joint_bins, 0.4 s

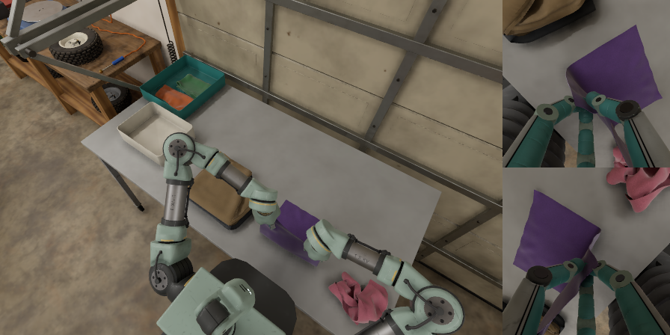R joints 122 29 -101 126 -104 94 65, 395 -96 989, 19 0 -98, -98 0 -19, 0, tips 0 -12 148, 4 2 149, -5 3 149. L joints 130 29 -111 127 -98 83 67, 395 104 987, 19 0 -98, 98 0 19, 1, tips 0 8 148, 1 -6 146, -8 -5 148. Torso joints 270. Base. Camera 17 -99 1959, 45 33 -83, 59 -81 0

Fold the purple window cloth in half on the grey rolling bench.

116 121 117 75 145 135 74 3 128 128 128 128 128 128 128 128 128 113 120 120 74 149 141 71 0 128 128 128 128 128 128 128 128 128 128 128 128 128
